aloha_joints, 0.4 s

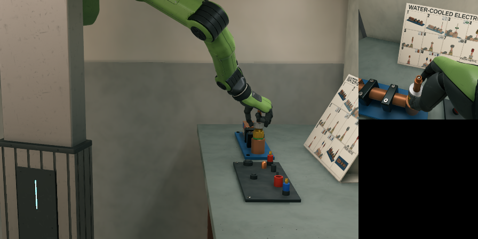R joints -40 63 94 -39 133, 329 -559 115, 41 10 -91, 24 -97 1, 20, tips 16 22 124, 15 71 125, 6 44 74, -10 40 66. Torso joints 914. Base. Camera -1621 -939 560, 92 31 -22, 32 -95 1
[-0.691, 1.100, 1.648, -0.685, 2.328, 0.21, 0.016, 0.022, 0.124, 0.015, 0.071, 0.125, 0.006, 0.044, 0.074, -0.010, 0.040, 0.066, 0.914, 0.000, 0.000, 0.000]

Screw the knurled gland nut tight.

[-0.760, 1.188, 1.549, -0.371, 2.201, 0.05, 0.015, 0.027, 0.123, 0.016, 0.065, 0.124, 0.006, 0.043, 0.073, -0.010, 0.040, 0.065, 0.914, 0.000, 0.000, 0.000]
